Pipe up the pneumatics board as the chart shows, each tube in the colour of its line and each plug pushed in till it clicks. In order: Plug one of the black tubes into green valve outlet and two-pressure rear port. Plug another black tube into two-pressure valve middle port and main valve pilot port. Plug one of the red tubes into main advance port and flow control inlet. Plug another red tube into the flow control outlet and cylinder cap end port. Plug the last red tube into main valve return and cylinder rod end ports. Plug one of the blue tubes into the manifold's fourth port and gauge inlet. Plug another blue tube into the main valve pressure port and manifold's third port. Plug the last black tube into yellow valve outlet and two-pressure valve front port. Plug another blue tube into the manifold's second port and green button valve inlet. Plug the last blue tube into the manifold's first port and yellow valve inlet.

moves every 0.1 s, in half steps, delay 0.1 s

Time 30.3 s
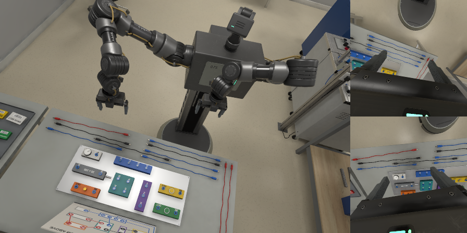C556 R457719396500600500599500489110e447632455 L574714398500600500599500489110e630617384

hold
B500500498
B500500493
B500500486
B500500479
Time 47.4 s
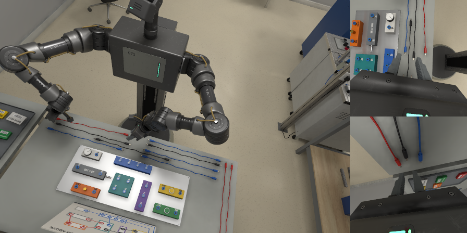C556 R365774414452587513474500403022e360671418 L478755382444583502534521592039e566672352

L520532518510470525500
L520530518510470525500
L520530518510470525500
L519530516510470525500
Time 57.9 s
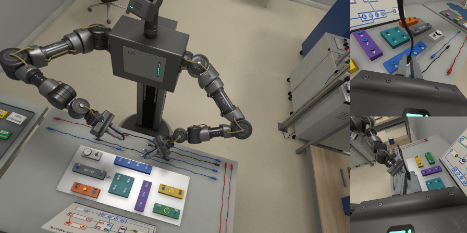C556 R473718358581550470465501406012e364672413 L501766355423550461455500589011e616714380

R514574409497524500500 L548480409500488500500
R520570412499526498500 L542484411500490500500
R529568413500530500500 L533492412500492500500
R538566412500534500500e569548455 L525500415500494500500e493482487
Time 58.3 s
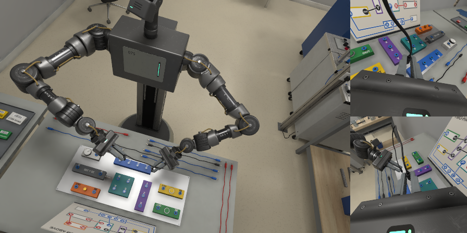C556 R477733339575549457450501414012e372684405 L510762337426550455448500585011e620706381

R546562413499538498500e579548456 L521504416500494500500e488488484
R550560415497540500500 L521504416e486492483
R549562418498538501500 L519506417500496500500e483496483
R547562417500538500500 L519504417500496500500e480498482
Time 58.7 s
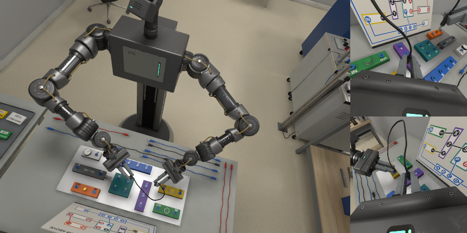C556 R486747321562549439429501429012e388694396 L515763319427550453445499584011e618703378

R544560417499538498500 L519506420500496500500e476500480
R542560421499536498500 L518508423499494498500e473504480
R535556436499532498500 L515512435e474504481
R527552451498524501500 L509514451
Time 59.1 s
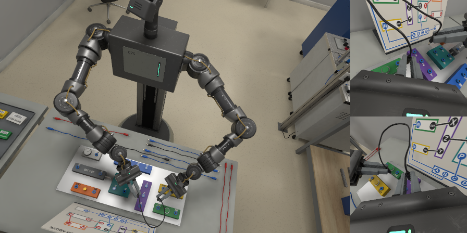C556 R496761303543549425413501451012e415707390 L519765301429550451443499582011e612704373

R516546471498516501500 L506516471500498500500
R507538485 L503518488
R500528497 L500516497
R497516500 L498510501
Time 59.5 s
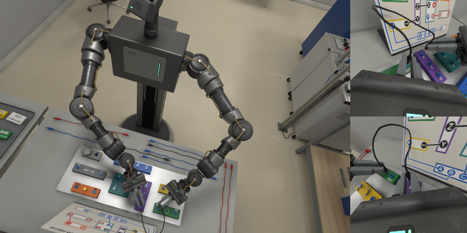C556 R498769299538549421410500457012e424712391 L520769297429550450442499581011e609705372

R500508500
hold
L500500500
hold
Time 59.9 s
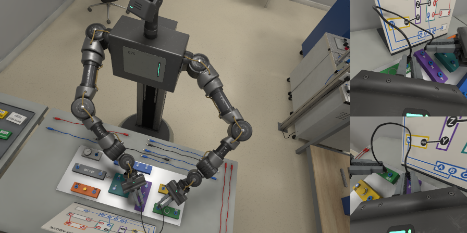C556 R498771299538549421410500457012e425714391 L520770297429550450442499581011e609706372

hold
R498506501503500500500 L498504501
R497512500 L497510500
R500516500503500500500 L499514498502500499500
R500518500 L499514498
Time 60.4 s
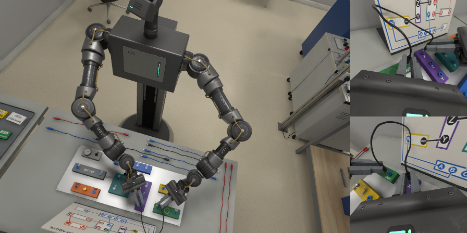C556 R498772299538550422410501457012e425714391 L520771297429550450442499581011e608707371

R500516500 L500514500
R500512500 L500514500
R501508502 L500512500
L500510500
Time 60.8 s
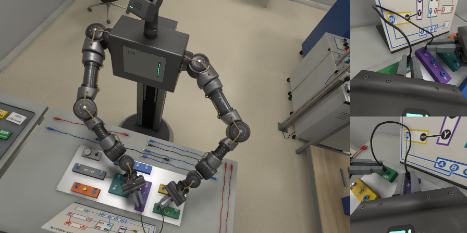C556 R498775299538550422410501457012e427716392 L520774297430551450442499581011e607708371

hold
hold
hold
R501512502 L500510500
R500516500 L500516500
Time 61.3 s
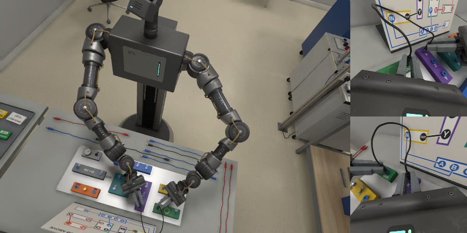C556 R498775299538550422410501457012e427716392 L520774297429550450442499581011e607709371

R500520500 L500520500
R501524502 L500524500
R501524502 L500524500
hold
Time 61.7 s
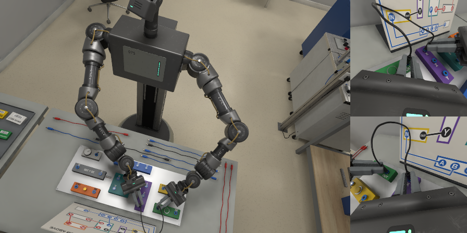C556 R498776299538549421410501457012e428717393 L520775297429549450442500581011e606710371

R501512502 L500512500
R501506502 L500504500
R501500502 L500498500
R501496502504500502500 L500494500
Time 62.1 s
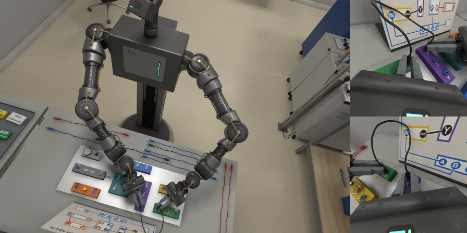C556 R498777299538549421410501457012e428717393 L519776297429550450442499581011e606710371

R501494502
hold
hold
R501494502499500498515 L498494501500500500515
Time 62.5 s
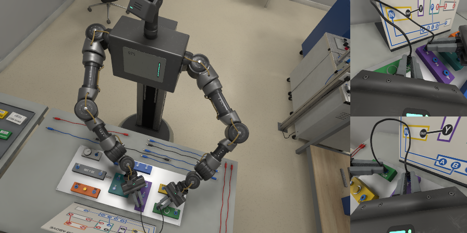C556 R498777299537551422410501457012e428716392 L519776297430551451442499581011e606709371

R501494502499500498513 L498494501500500500513
hold
L501494502498500501500
hold
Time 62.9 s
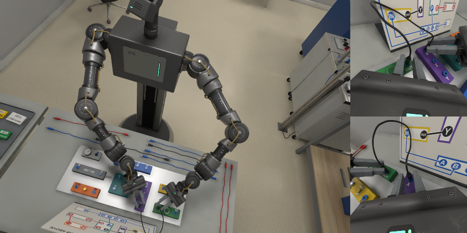C556 R498776299537551422410501457025e428716392 L519775296430551451442499581025e606709371

hold
hold
L498502501
R498500501
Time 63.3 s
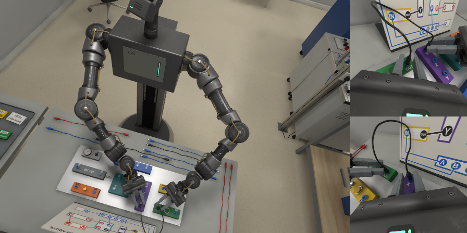C556 R498776299537551422410501457025e428716392 L520775297430551451442499581024e607709371

hold
hold
R495496511500500500514 L509496506500500500503
R487490524 L519492516
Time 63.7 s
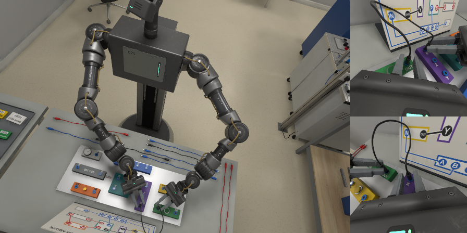C556 R498776299537551422410501457025e428716392 L519776297430551451442499581024e606709371

R477482544 L529488533501502494500
R469476559500498500500 L534486552501506487495
R459472574500496500500 L538486566502510479500
R452468581500494500500 L534492579506512474500
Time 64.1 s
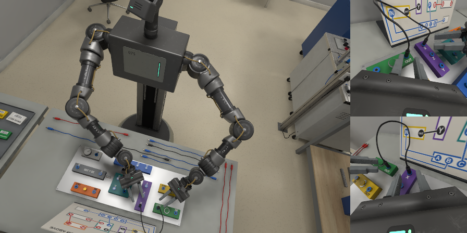C556 R493772309538551422410501457039e411714393 L526773304432555452444502583025e616704376

R447468587500490500500 L529494585507514468500e531450512
R445472591500488500500 L526496587507516465500
R453482600500486500500 L525496590508516463500
R470492605500484500500 L525496590509516464500
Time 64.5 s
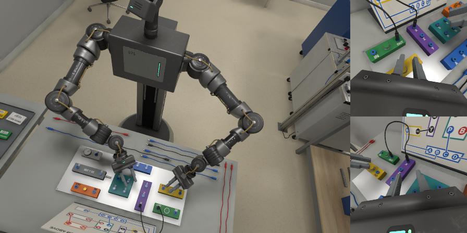C556 R482766327542551425413501451039e390710400 L532772322442572461454510588022e622694379

R490504610500484500500 L527496589507516465500
R506512614500484500500 L530498589508516463500
R515518617500484500500e472532533 L530498589508516463500
R515518617499486498500e477538534 L531496584509516464500
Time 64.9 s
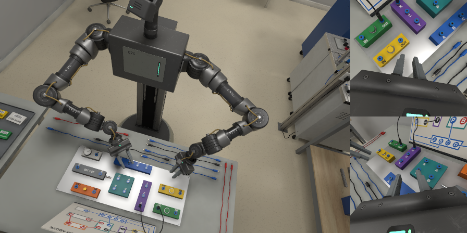C556 R480766347550551429418500443039e382712405 L537771338456584469465515593022e623690379

R515520620499486498500e480548541 L541498574508516463500
R516518619500486500500e483560549 L553502560508516463500
R515518620500484500500e485568558 L569506542508516463500
R515518617500484500500e488572565 L583512527508516463500
